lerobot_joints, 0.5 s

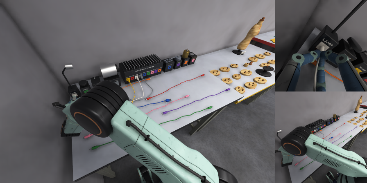R joints -45 46 92 52 -57 49, 591 402 50, 96 5 -26, 9 -99 14, 0, tips 0 -9 147, 3 2 144, -11 5 148. Torso joints 165. Base. Camera 52 181 593, 62 -24 -75, -36 -93 0
{"j1.pos": -44.6, "j2.pos": 46.0, "j3.pos": 92.1, "j4.pos": 52.4, "j5.pos": -56.6, "j6.pos": 49.2, "grip.pos": 0, "thumb_x.pos": 0.0, "thumb_y.pos": -8.6, "thumb_z.pos": 146.9, "index_x.pos": 2.6, "index_y.pos": 1.6, "index_z.pos": 144.3, "middle_x.pos": -10.7, "middle_y.pos": 5.5, "middle_z.pos": 147.9, "t1.pos": 164.8, "forward.pos": 0.0, "left.pos": 0.0, "turn_left.pos": 0.0}

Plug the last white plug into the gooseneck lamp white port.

{"j1.pos": -44.5, "j2.pos": 46.3, "j3.pos": 92.1, "j4.pos": 52.3, "j5.pos": -56.8, "j6.pos": 49.4, "grip.pos": 4, "thumb_x.pos": 0.0, "thumb_y.pos": -4.4, "thumb_z.pos": 144.9, "index_x.pos": 23.9, "index_y.pos": 13.8, "index_z.pos": 152.5, "middle_x.pos": 2.4, "middle_y.pos": -0.3, "middle_z.pos": 142.0, "t1.pos": 164.8, "forward.pos": -0.1, "left.pos": -0.1, "turn_left.pos": 0.0}
